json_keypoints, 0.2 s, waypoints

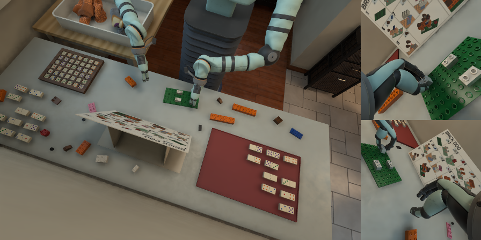R 428 -231 852, 0 0 -100, 86 50 0, 29, tips 13 19 104, 18 60 105, 4 60 105. L 428 29 773, -3 -1 -100, -98 -19 3, 11, tips 12 -28 104, 17 -51 105, 3 -52 105. Base. Camera 900 81 1597, -38 -8 -92, -35 93 6
{"right": {"points": [428.1, -231.3, 972.4, 407.2, -243.7, 852.4, 449.1, -219.2, 852.4], "thumb": [12.8, 18.7, 104.3], "index": [17.7, 59.7, 105.4], "middle": [3.6, 59.9, 105.1]}, "left": {"points": [431.9, 30.8, 893.0, 413.4, 26.3, 773.5, 443.5, 32.0, 772.6], "thumb": [12.2, -28.3, 104.2], "index": [17.3, -50.9, 105.1], "middle": [3.3, -52.2, 104.9]}, "base": [0.0, 0.0, 0.000]}

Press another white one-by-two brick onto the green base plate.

{"right": {"points": [428.1, -231.2, 972.4, 407.1, -243.8, 852.4, 449.3, -219.2, 852.4], "thumb": [12.9, 17.9, 104.2], "index": [17.6, 60.4, 105.4], "middle": [3.5, 60.3, 105.1]}, "left": {"points": [432.1, 31.6, 892.8, 418.8, 28.1, 773.2, 438.5, 31.9, 772.6], "thumb": [14.0, -43.9, 98.7], "index": [16.9, -40.3, 101.1], "middle": [3.6, -47.4, 103.0]}, "base": [0.0, -0.1, 0.000]}
